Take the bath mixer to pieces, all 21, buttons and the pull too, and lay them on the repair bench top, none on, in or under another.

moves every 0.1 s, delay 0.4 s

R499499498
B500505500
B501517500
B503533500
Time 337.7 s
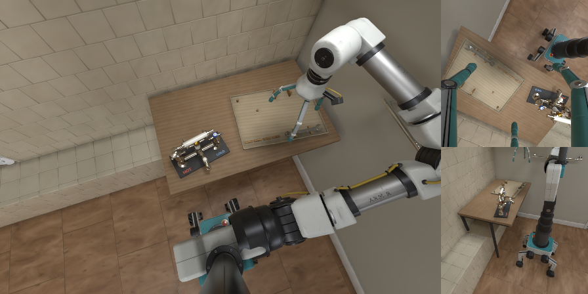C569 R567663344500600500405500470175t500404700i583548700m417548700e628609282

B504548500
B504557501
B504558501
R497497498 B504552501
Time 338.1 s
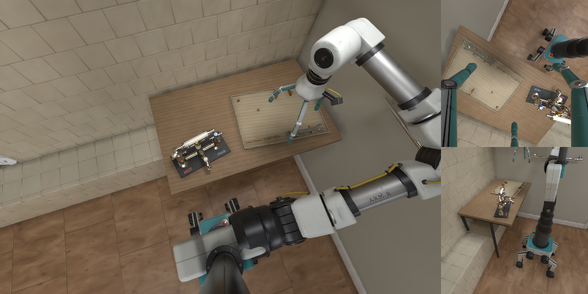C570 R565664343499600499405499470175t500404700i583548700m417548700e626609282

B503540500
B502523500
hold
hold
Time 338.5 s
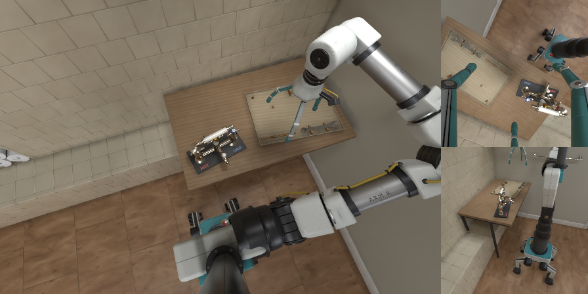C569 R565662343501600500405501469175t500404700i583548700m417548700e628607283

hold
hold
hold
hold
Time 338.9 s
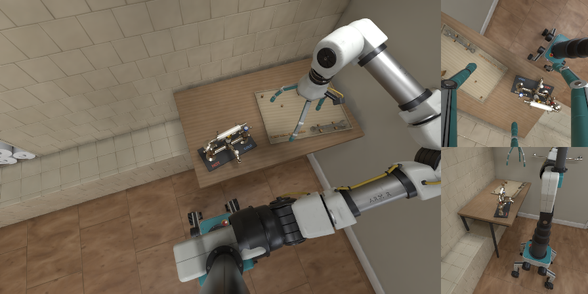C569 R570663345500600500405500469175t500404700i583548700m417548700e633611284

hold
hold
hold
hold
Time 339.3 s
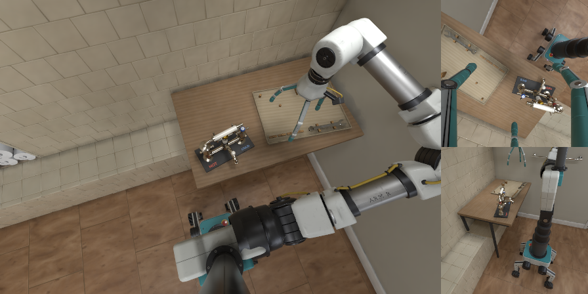C569 R567663344499600500405499470175t500404700i583548700m417548700e628609282

hold
hold
R504503497t500502500i499499500m501499500
R511510494t500507500i494497500m506497500
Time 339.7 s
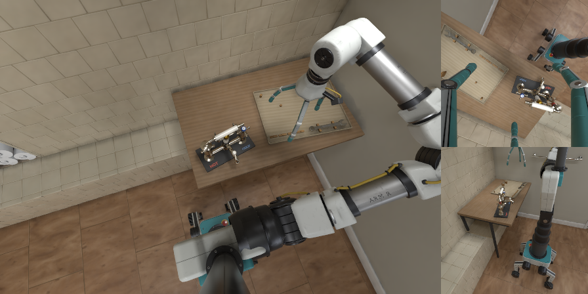C569 R567663344500600500405500469175t500404700i583548700m417548700e629609282

R524521490t500512500i490494500m510494500e519529485
R534530486t500511500i490495500m510495500e522530472
R542537483t500511500i491495500m509495500e521524459
R545540481t500511500i491495500m509495500e519522453
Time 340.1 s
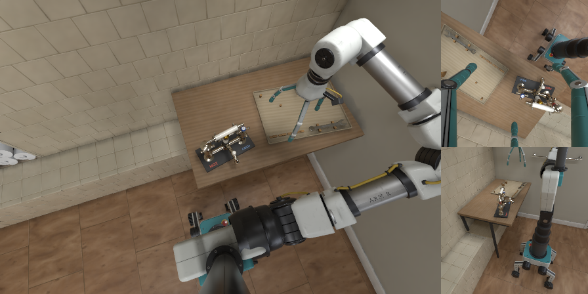C569 R569664344500600500405500470173t500407700i581546700m419546700e630611282

R547542481t500511500i491494500m509494500e514515450
R547542481500500499500t500511500i491494500m509494500e509509449
R543538482t500511500i491494500m509494500e504503455
R537532484t500511500i490495500m510495500
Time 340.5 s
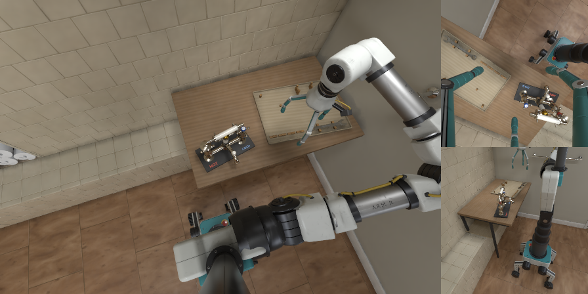C569 R581676339499600500405499470142t500423700i567539700m433539700e636619271

R527524488t500511500i490495500m510495500
R518516492t500511500i490495500m510495500
R509508495t500511500i490494500m510494500
Rt500512500i490494500m510494500
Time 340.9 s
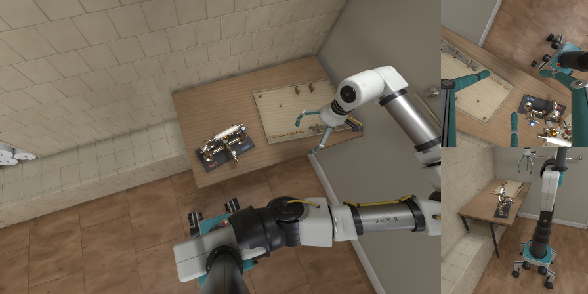C569 R596689334499600500405499469113t500438700i555532700m445532700e638622256

Rt500512500i490494500m510494500
Rt500512500i490494500m510494500
Rt500512500i490494500m510494500
Rt500513500i489494500m511494500
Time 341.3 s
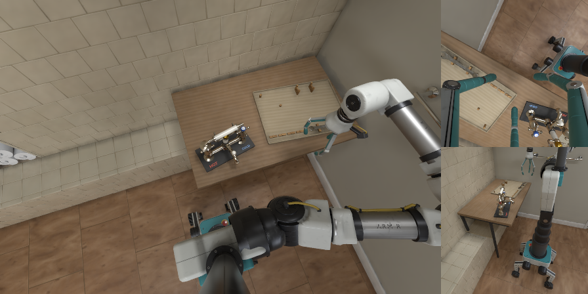C569 R601694332500600500405500469084t500453700i542525700m458525700e638621251

Rt500506500i489494500m511494500
Rt500505500i495497500m505497500
R498497499t500501500
Rt500508498i493496498m507496498
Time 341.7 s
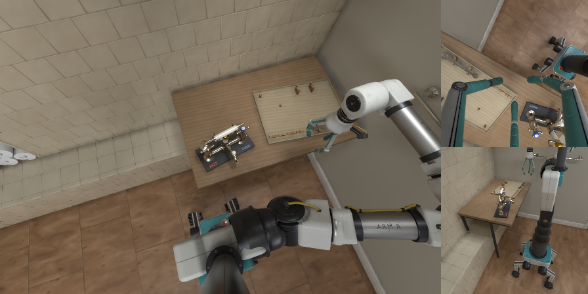C569 R601694332500600500405500470053t500470700i529517700m471517700e638621251

Rt500501500i498499500m502499500
Rt500504499i495497499m505497499
Rt500497501i502501501m498501501
hold
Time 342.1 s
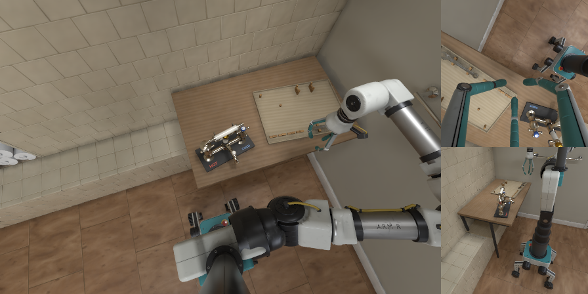C569 R601693332500600500405500470038t500475699i523513699m477513699e638621251

hold
Re503507500
Re506518503
Re510530505
Re510535508
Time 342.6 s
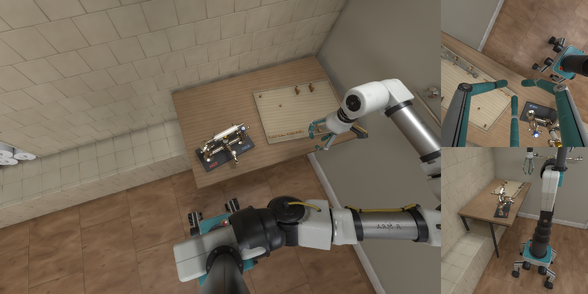C569 R601693332500600500405500470036t500475700i521512700m479512700e638621251

Re509536510
R498499499e508534509
Re507533509
Re505529509
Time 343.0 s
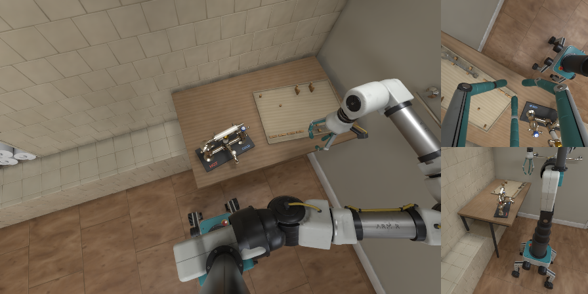C569 R601693332500600500405500470037t500475700i521512700m479512700e641629253

Re504527509
Re503525508
Re502523508
Re501523509
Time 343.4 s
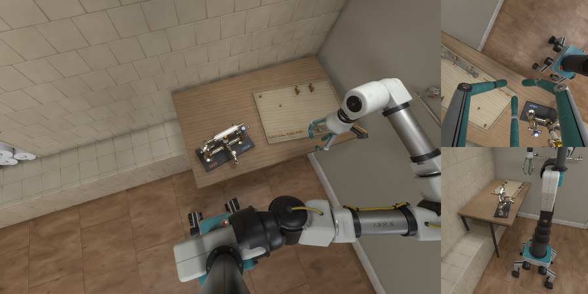C569 R600693332500600500405500470037t500475700i521512700m479512700e643640256

R499498499e501522508
Re501523507
hold
hold
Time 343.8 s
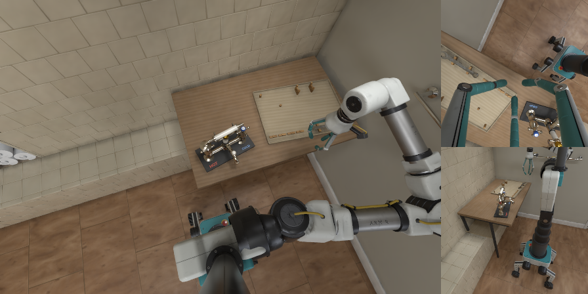C569 R600693332500600500405500470037t500475700i521512700m479512700e644648259

hold
hold
R491500499500497500500
R481502499500493500500
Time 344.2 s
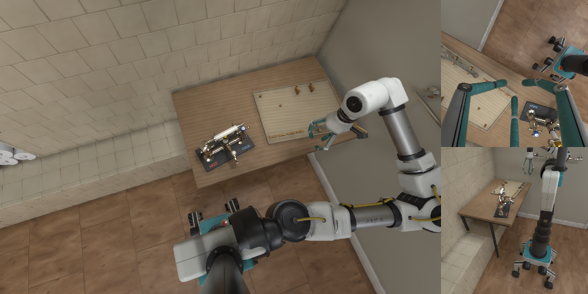C569 R600693332500600500405500470037t500475700i521512700m479512700e644653262

R463505499500489499500
R448507499500487499500
R436509500500486500500
R431509500500486500500
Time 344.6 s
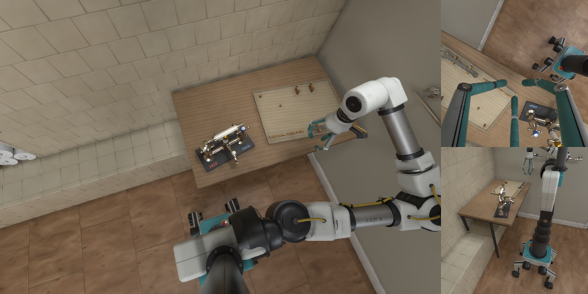C569 R598693332500600500406500467037t500475700i521512700m479512700e644653263

R429510500500486501500
R428510499500487501500
R428510499500487501500
R428510499500487501500e471499564
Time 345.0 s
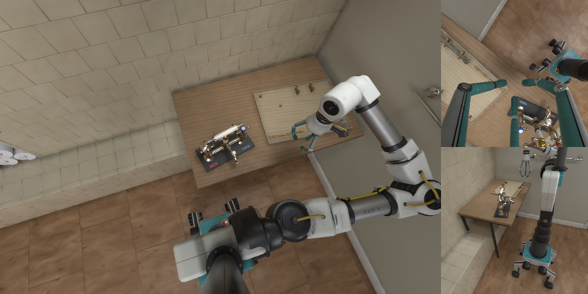C569 R580696332501600500412501453037t500475700i521512700m479512700e642652276

R429510500500487501500
R429510500500487500500
R429511499500487500500
R430511499500486500500
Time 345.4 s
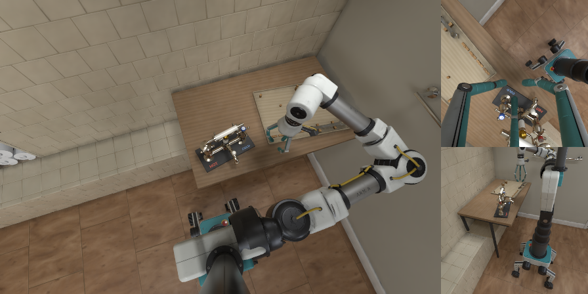C569 R556700332501600500420501440037t500475700i521512700m479512700e633652299

R436510499500487501500e451501548
R444508498500488501500
R458505498501489501500
R471503499501491501500
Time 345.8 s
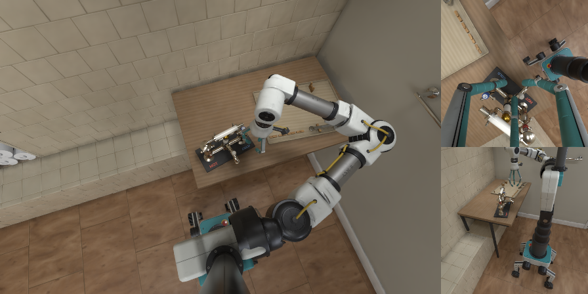C569 R533704332501600500430501428037t500475700i521512700m479512700e617652321

R484501499500494501500
R493500499500497501500
hold
hold
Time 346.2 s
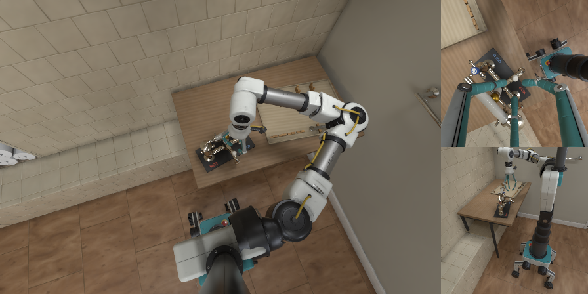C569 R518707332501600500440501420037t500475700i521512700m479512700e604652333

hold
hold
hold
R500499498
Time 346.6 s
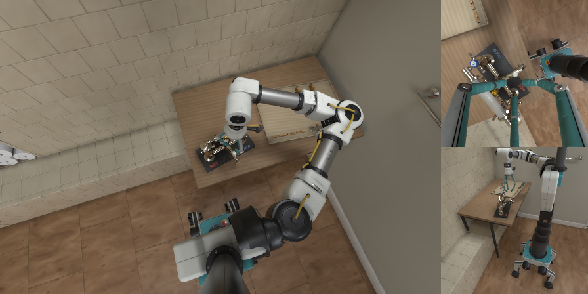C569 R516707332500600500442500418037t500475700i521512700m479512700e602652334

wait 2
R501504497
R503511497
R504525497
R503537497
R502544498
R500545498
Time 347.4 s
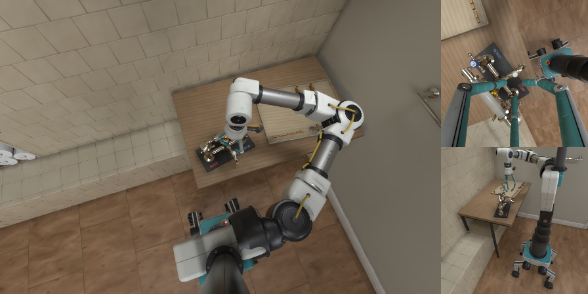C569 R517708332500600500442500418037t500475700i521512700m479512700e603653333

R500537499
R500529498
R499520499
R499513499
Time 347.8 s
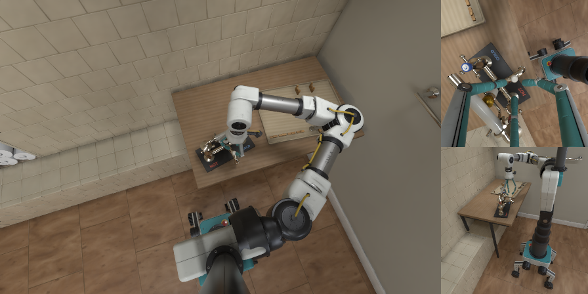C569 R518720332500600500442500418037t500475700i521512700m479512700e605659332

R499508499
hold
hold
Rt500503500i497498500m503498500
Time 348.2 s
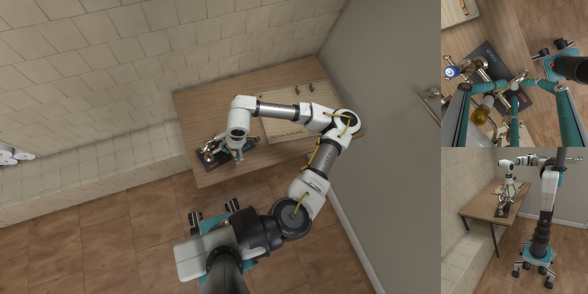C569 R518729332500600500442500418037t500475700i521512700m479512700e606662331

Rt500509500i492495500m508495500
Rt500504500i498499500m502499500
Rt500507498i492495497m508495497
Rt500503500i497499500m503499500
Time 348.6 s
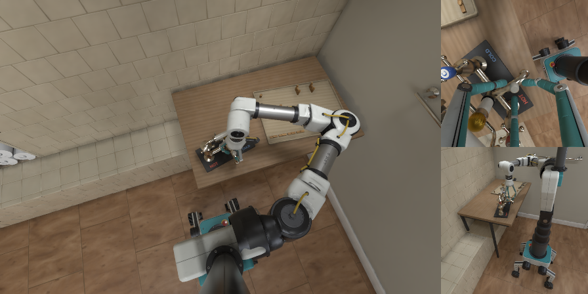C569 R518732332500600500442500418037t500475700i521512700m479512700e606663331

Rt500504500i497498500m503498500
Rt500498501i502501501m502499502
Rt500505498i494496498m506497498
Rt500512495i485491494m514492494
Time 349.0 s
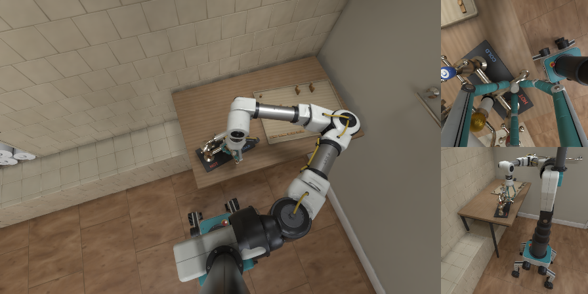C569 R518732332500600500442500418020t500483699i514508698m486508698e606663331

Rt500518494i478488491m519489491
R499498498t500514496i483490493m514492494
R499493498t500513496
R499487498e504492498
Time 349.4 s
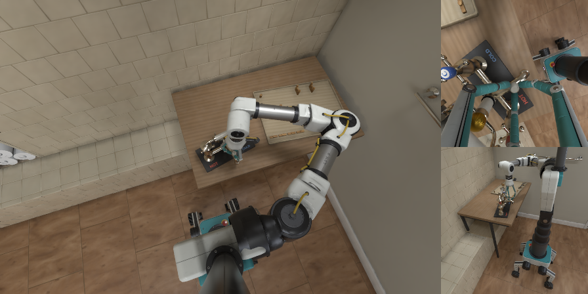C569 R518732332500600500442500418016t500484699i513508699m490506699e606663331

R499477498t500514496i483489493m515491494
R501471499500501500500t500513496i484489493m513492494
R509475499500506500500
R520486499500511500500t500512496
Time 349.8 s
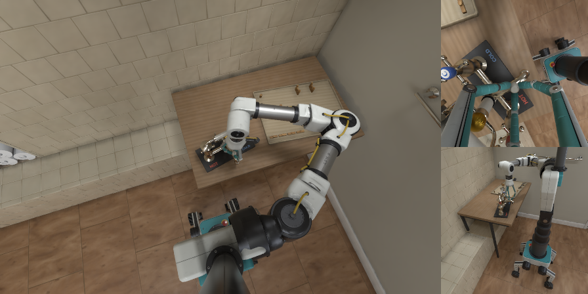C570 R518730331500600500442500418014t500485699i512508699m490506698e606662331

R534506499500517500500
R543525499500520500500
R544544499500519500500
R538556499500516500500
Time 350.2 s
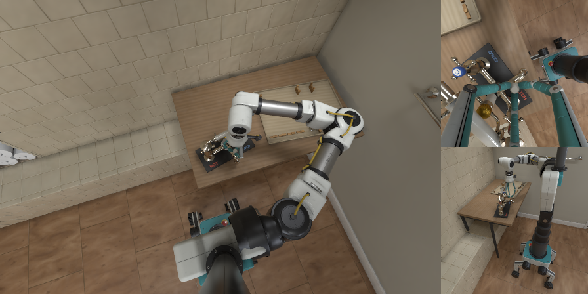C569 R521723332500600500438500421014t500486699i512508699m490506698e608659329

R526563499500512499500
R516565499500509499500t500513496i483488493m515492494
R508559499500506500500t500515495i480487492m517490493
R504549498t500517494i478485490m519489492e501510496
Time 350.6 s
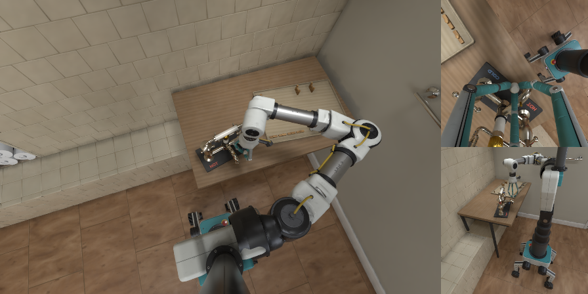C569 R534735332500600500423500436014t500486699i512508699m490506698e621661317

R501534499t500518493i477485489m520488491
R499522499501500500500
Rt500515495i481486491m517491493
R499504498t500512497i484488493m513493495
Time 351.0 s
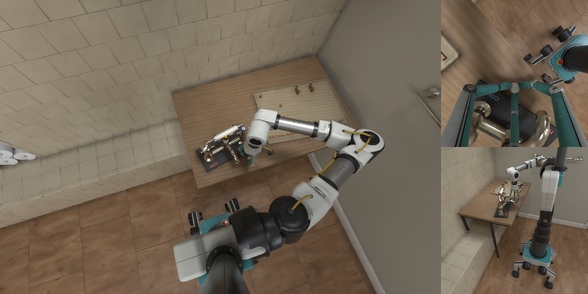C569 R538755332500600499418500443014t500486699i512508699m491506698e623666313

hold
Rt500512496m513492495
hold
hold
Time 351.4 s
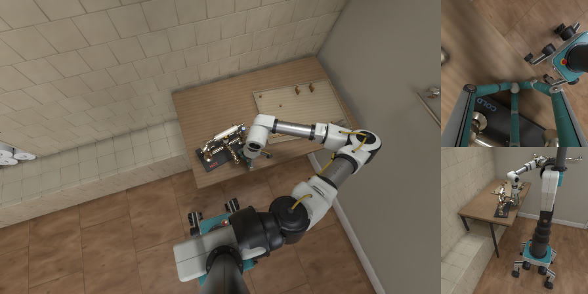C569 R538761332500600500418500443014t500486699i512508699m491506698e622667314

R500500499
R500502499
R500503499t500506498i492494497m507496498
R499502499t500500501i500500501m500500501
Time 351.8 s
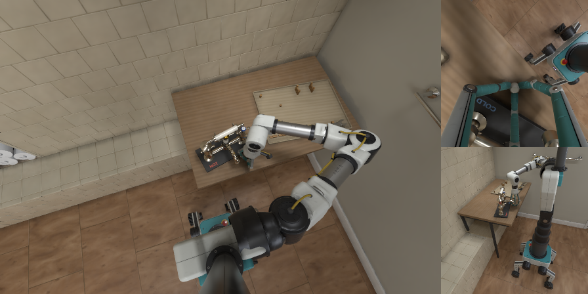C569 R538761332500600500418500443014t500486699i512508699m490506698e622668314

Rt500499500i501500500m499500500
Rt500499500i501501500m499501500
Rt500498499i501501499m498501499
Rt500498499i502501499m498501499
Rt500494500i505502500m493504500
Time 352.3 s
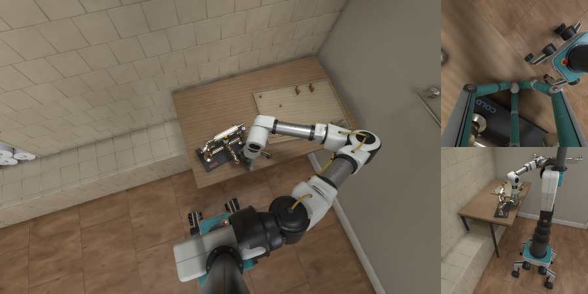C569 R539762332500600500418500443017t500484700i513509700m489507699e622668314

Rm493504501
Ri504502501
hold
R499500499i501500500m499501500
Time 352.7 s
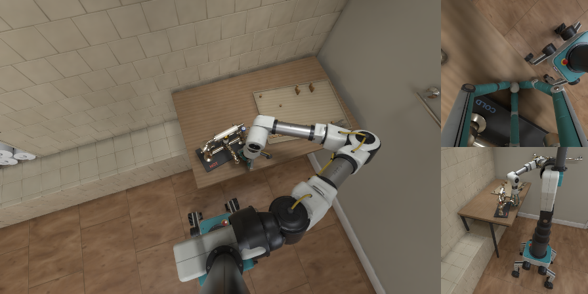C569 R539762332500600500418500443021t500482699i515510699m487508698e622668314

R499502499
R499504499
R499499499m499500500
hold
Rt500499501
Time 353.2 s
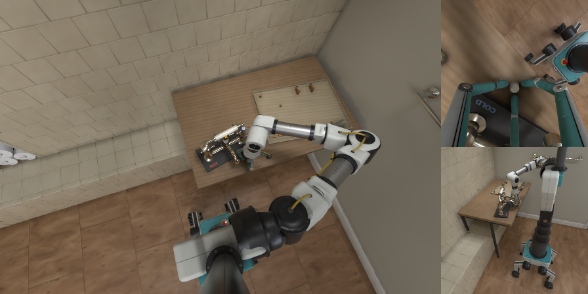C569 R538762332500600500418500443033t500477699i520512699m481512699e622668314

Rm499501501
hold
R500499499
hold
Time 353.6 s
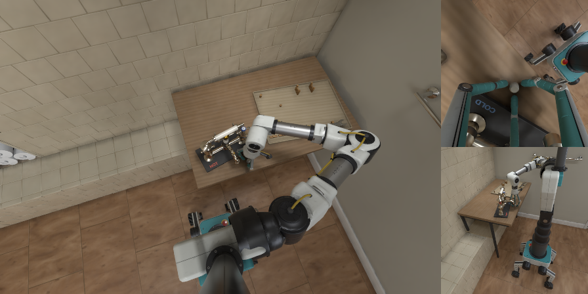C569 R538762332500600500418500443033t500477700i520511699m480511699e622668314

hold
R499498499
R499492499
R499482499t500499499i502501500m498500499
R499464499500499500500t500493499i506504500m494503499
R499448499500498500500t500492500i507504500m493504500
R498436499500494500500i505503500
R496430500500490500500
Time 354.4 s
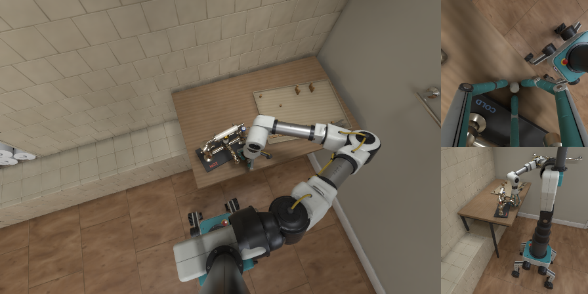C569 R538761332500600500418500443034t500476700i520511699m480512700e623667314

R492428501500484499500
R488428503500479499500e494481511
R482430505500473499500e486482519
R477432507499467499500e479480525
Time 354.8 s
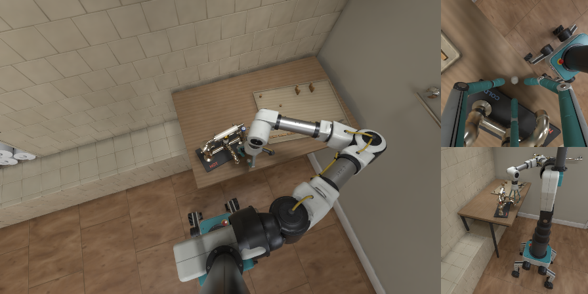C569 R538745332500600500420500440050t500469700i527516699m473516700e624662313

R468437510499458499500
R460443513499449499500
R453455515500442500500
R449467517500437500500
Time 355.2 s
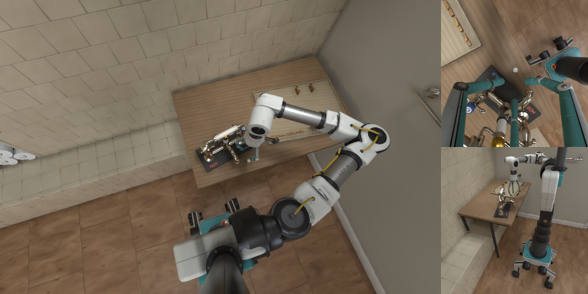C569 R534721334500600501437500422050t500468700i527516699m473516700e619656319

R449481517500435500500e454493532
R452493516500436500500e459488525
R463503512500445500500e471491516
R475506507501457501500e484495508
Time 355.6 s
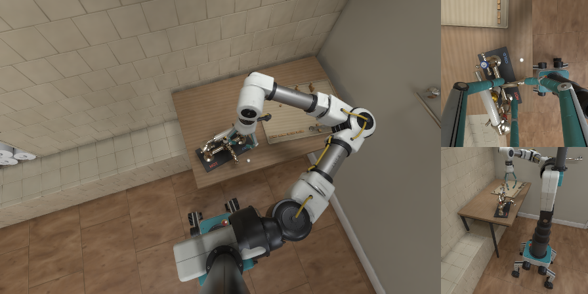C569 R521704338500600500490500400050t500468700i527516699m473516700e604652332

R487506503501473501500e494502503
R495503501501486501500
hold
hold
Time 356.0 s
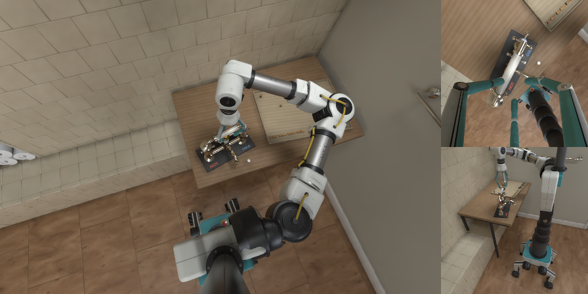C570 R508701343501600499551499414050t500468700i527516699m473516700e593648339

R499499498
R499499498
R499502498
R501508497
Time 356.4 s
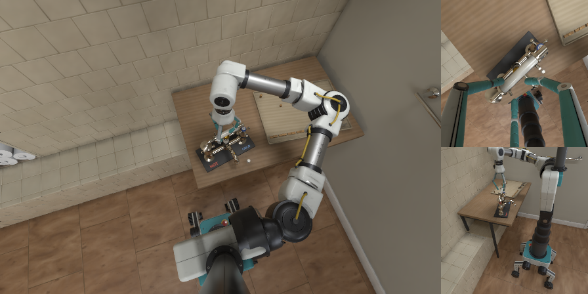C569 R505703344500600500570500429050t500468700i527516699m473516700e591649340

R501515497
R501520497
R500521498
R500518498
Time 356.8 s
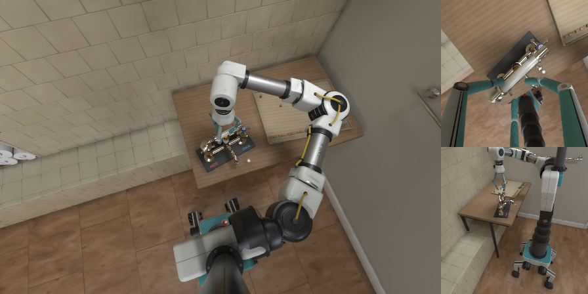C569 R505704344500600500570500429050t500468700i527516699m473516700e591649340

R500512498
R499506498
hold
hold
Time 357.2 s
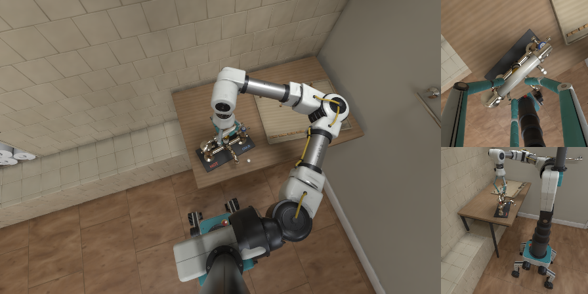C569 R506710344500600500570500429050t500468700i527516699m473516700e592653340

Rt500506500i496498500m505497500
Rt500511500i491495500m509495500
Rt500513500i490494500m511494500
Rt500500499i490494500m510494500
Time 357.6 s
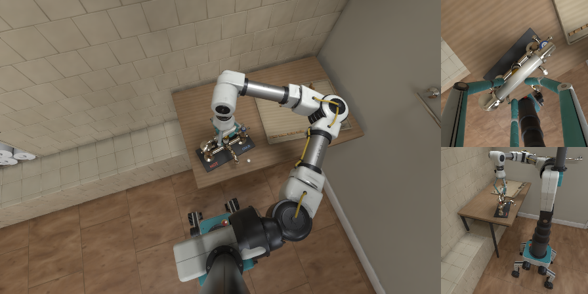C569 R505712344500600500570500429050t500468700i527516699m473516700e593653340

R500499498t500506497i496496498m503498498
Rt500515495i488491494m511493494
Rt500524493i480486490m519489490
Rt500525492i479485490m520488491
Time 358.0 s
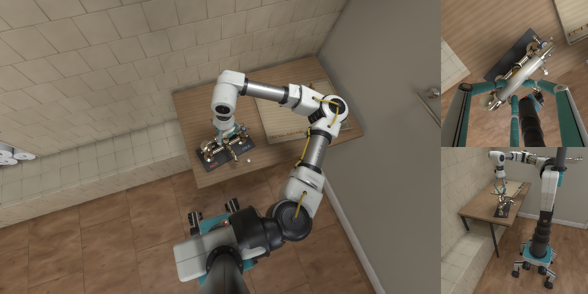C570 R505712344500600500570500429032t500474701i518513700m483510700e593653339

R500496498t500526492i485486493m514489494
R500491498i493488496m513488494
R500482498t500525492m512487494
R500470498i493487496
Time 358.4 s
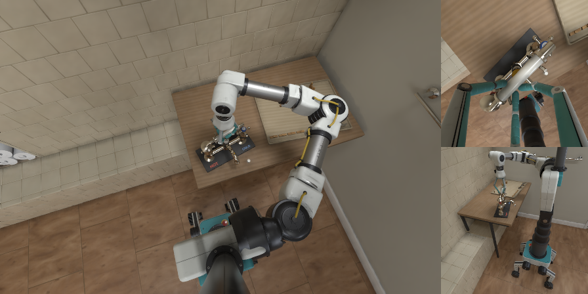C570 R505712344500600500570500429015t500476699i505509694m494507694e593653339

R499460498
R499454500i492485495m511484493e497478500
R499454508500502500500t500522493i494486496m507485495e499471498
R500460524500506500500t500524492i492485495m509483494e500471497
